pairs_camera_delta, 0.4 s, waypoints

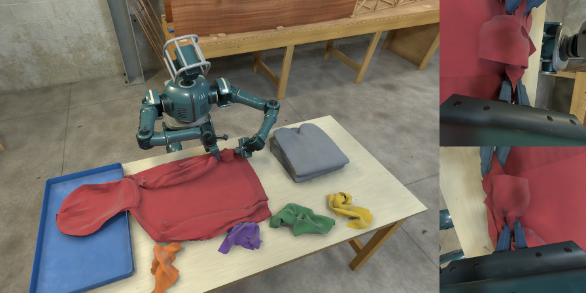R -15 55 1500, 26 63 73, 31 67 -68, 9. L 93 28 1552, -50 21 84, -13 -98 16, 8. Base. Camera 1938, 0 -71 -70

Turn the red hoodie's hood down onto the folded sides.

R: position x=+1 y=+6 z=+6 rotation rx=+0.0 ry=-0.2 rz=-0.1 grip=+16 | L: position x=+0 y=+0 z=+0 rotation rx=+0.3 ry=+0.3 rz=-0.3 grip=-4 | base forward=+0 left=+0 turn_left=+0.0
